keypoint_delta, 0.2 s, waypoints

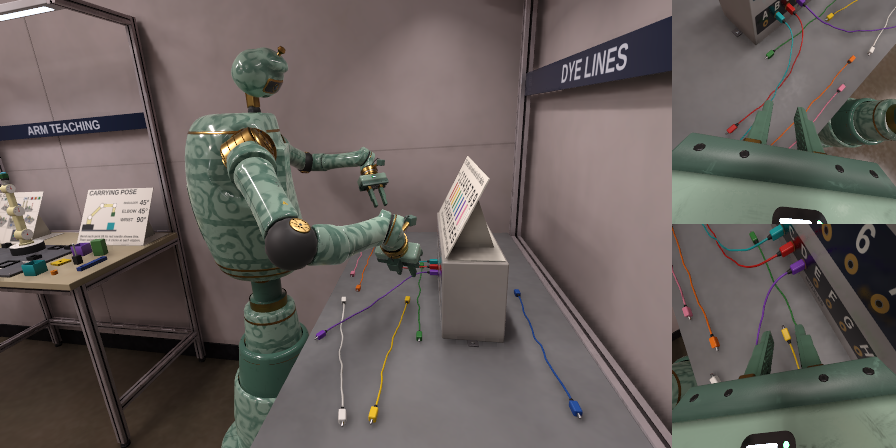R 165 417 914, 30 78 54, 87 1 -50, 30. L 148 323 1350, 21 79 -58, -94 1 -34, 30. Base. Camera 528, -2 28 96, 100 8 0

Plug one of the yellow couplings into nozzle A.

R507526497477501503483501516 L501499502498501499498501499 B500500500
